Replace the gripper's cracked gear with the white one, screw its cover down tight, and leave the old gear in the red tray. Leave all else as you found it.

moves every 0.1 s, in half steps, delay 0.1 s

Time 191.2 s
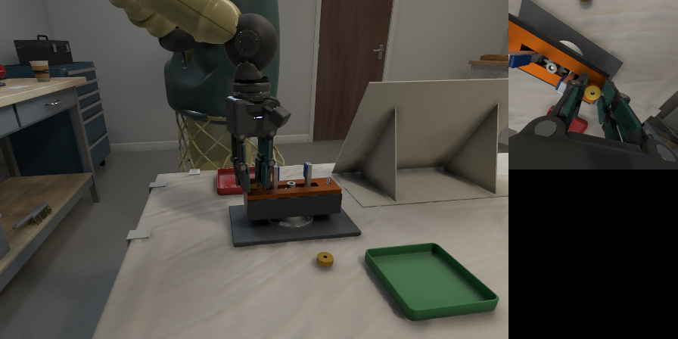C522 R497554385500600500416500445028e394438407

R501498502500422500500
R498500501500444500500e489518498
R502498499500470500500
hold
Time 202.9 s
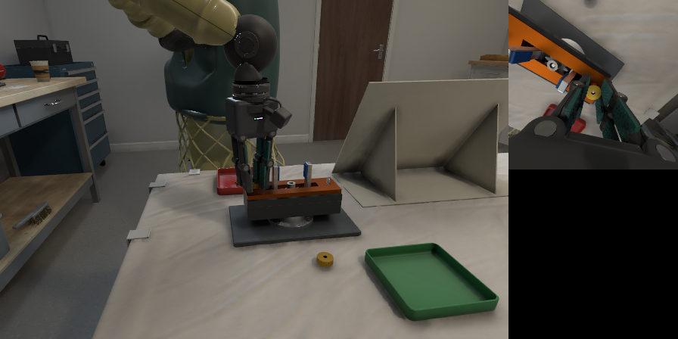C522 R497554385500600501404500472022e394438407

R500500500498582501500e511486502
R500500500500582500500
R500500500500584500500e510484503
R500498500500580500500
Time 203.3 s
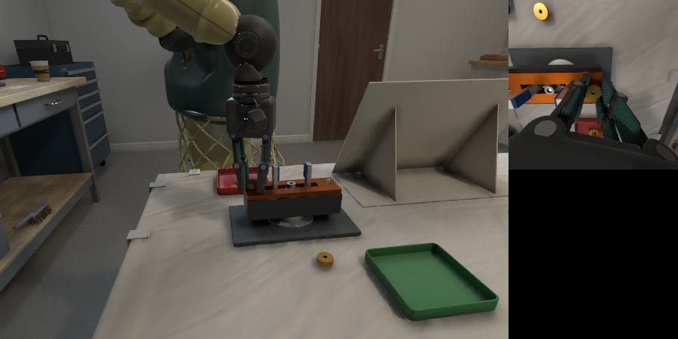C522 R497554385500600500406500533021e396434408

R500500500500562500500e508488501
R500500500500546500500
R500500500500526500500
hold
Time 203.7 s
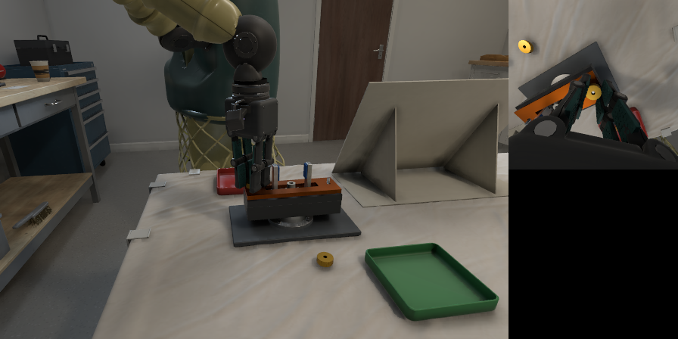C522 R497554385501600500422500562021e397432408

hold
R500500500498510501500
R500500500498518501500
R500500500500528500500e503498500
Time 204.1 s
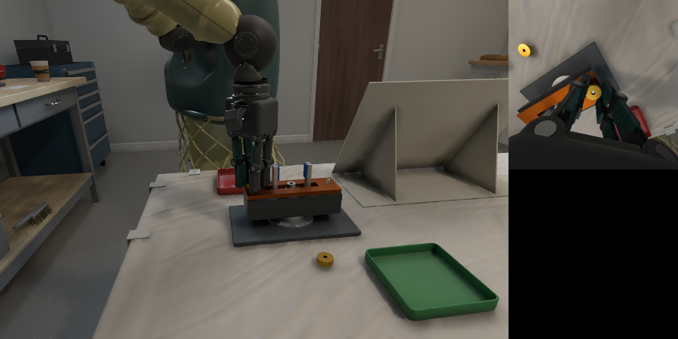C522 R497554385500600500424500565022e398432408

R501500502500534500500
R501500502500536500500
R500500500500536500500
R500500500501538502500e503496500
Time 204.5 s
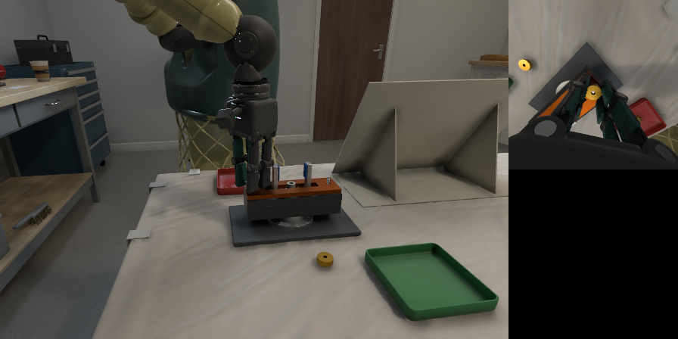C522 R497554385500600500441500580022e399431408

R498500501501536502500
R500498503500532500500
R500498503500532500500
R500498503500532500500
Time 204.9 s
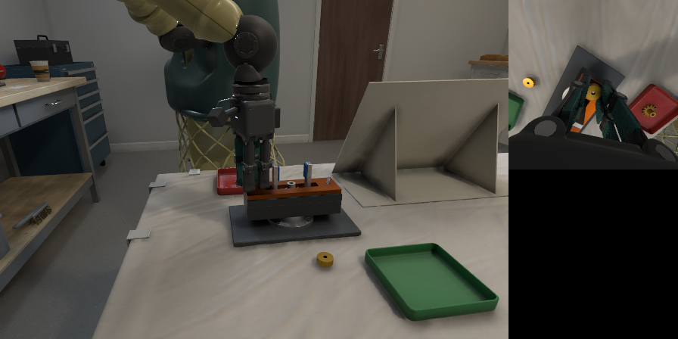C522 R496554385500600500464500593021e400429409

R500498503500530500500
R498498501500526500500e501496502
R498498501501520502500
hold
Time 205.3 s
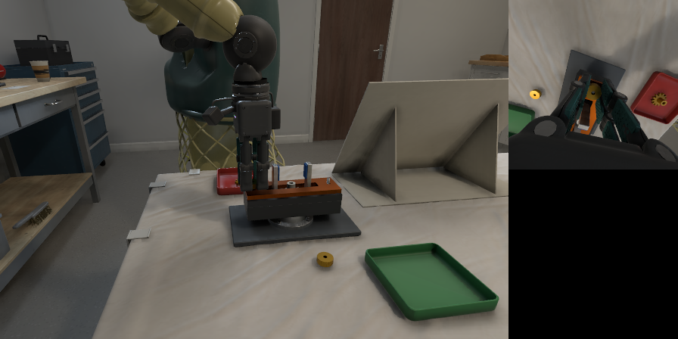C522 R496554385501600500483500599021e401427409

hold
R498498501500502500517
hold
hold
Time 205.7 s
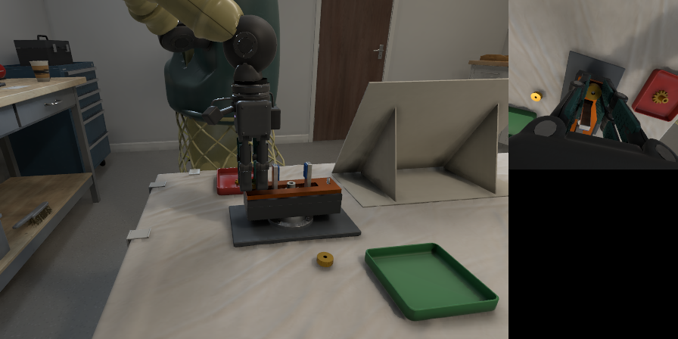C522 R496554385500600500486500599038e401427409

hold
R501498502
R501488502
R500476500
R500466500
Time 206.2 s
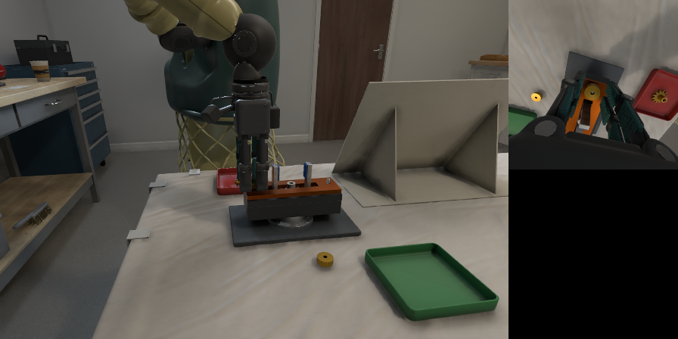C522 R496553385500600500486500599038e401427410

R501460502e488488511
R504460502e488488511
R504464502e492488510
R502478503e496492505
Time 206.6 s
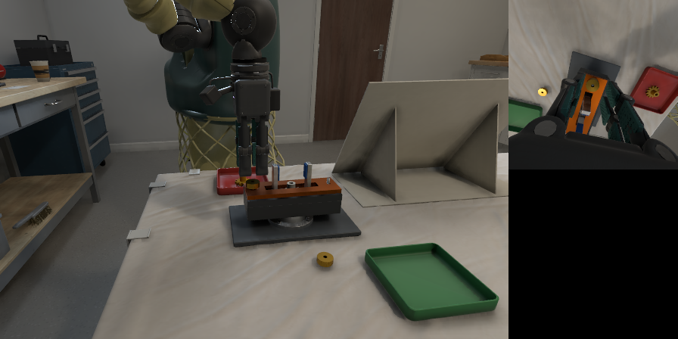C522 R496544385501600500486500599038e398423413

R501492502e498496501
Re502500499
hold
R503498498
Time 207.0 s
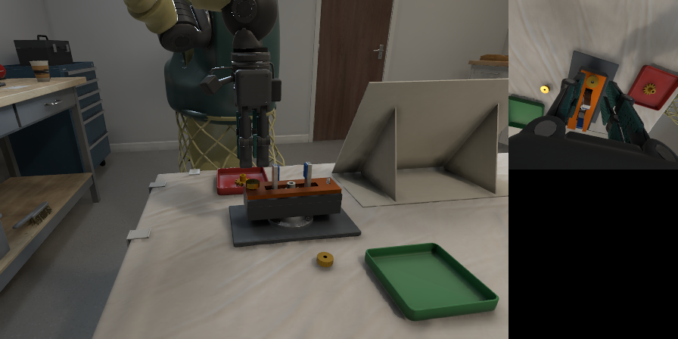C522 R497542385500600500486500599038e397423413

R518498480500490500500
R535500459500478500500
R543502450500472500500e538520478
R543500450498470501500e538522478
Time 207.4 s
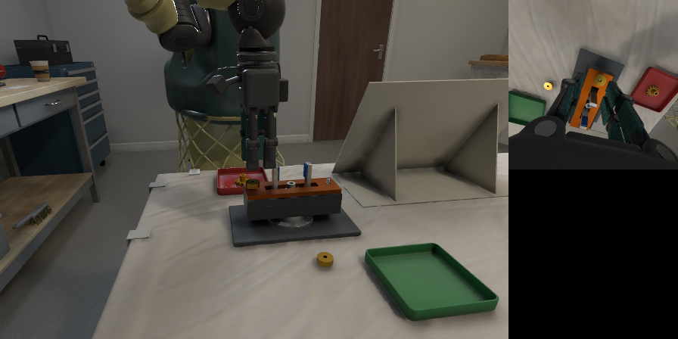C522 R500542380500600501478500598038e402424411

R541500454498468501500
R542500459499466498500
R543504460499466498500
R539510461499466498500
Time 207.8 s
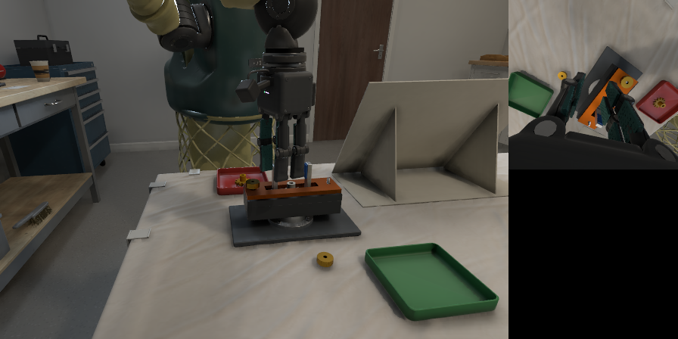C522 R510542370500600500455499589038e410428406

R537520462500466500500e535532480
R536528465500466500500e537536479
R534538469499466498500e535538480
R532542473497466500500e535536483
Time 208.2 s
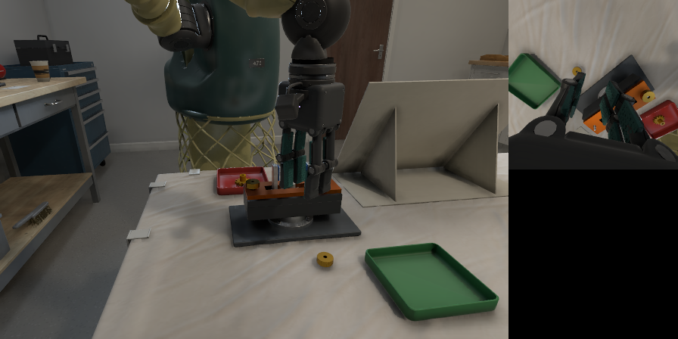C522 R518547361499600501433499574038e419435402

R527548479497468500500
R522552482499468498500
R515556487499468498500
R509558491499468498500
